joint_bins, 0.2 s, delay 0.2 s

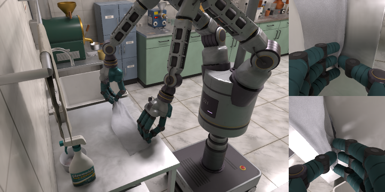R joints -16 48 -37 94 10 41 21, 719 -305 964, 0 0 -100, 79 -61 0, 0, tips 0 -14 231, 37 2 233, 0 13 236, -37 2 232. L joints -50 61 -45 126 -37 -16 62, 649 65 901, 42 1 -91, -91 -1 -42, 0, tips 0 16 230, 37 -5 233, 0 -11 235, -37 -3 232. Torso joints 176. Camera 1034 856 1695, -36 -78 -52, -91 42 0

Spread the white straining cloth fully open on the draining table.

128 128 128 129 128 128 128 0 128 128 128 128 128 128 128 128 128 128 128 128 128 128 128 128 128 128 128 0 128 128 128 128 128 128 128 128 128 128 128 128 128
